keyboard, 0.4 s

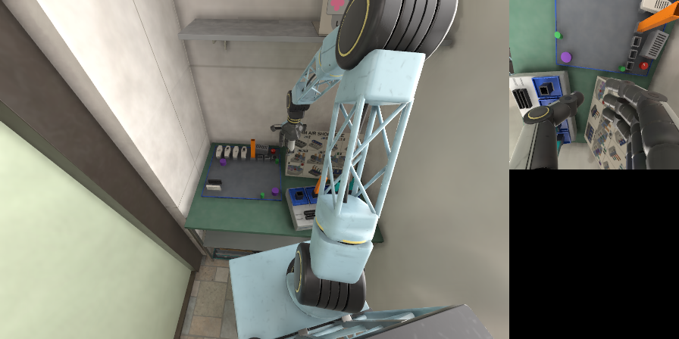R 174 669 701, -1 100 5, -3 -5 100, 34, tips 0 -30 176, 30 28 178, 0 27 179, -30 28 178. Base. Camera 952, 0 77 64, 100 0 0

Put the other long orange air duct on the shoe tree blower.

> a76 f18 w75 k1 e2
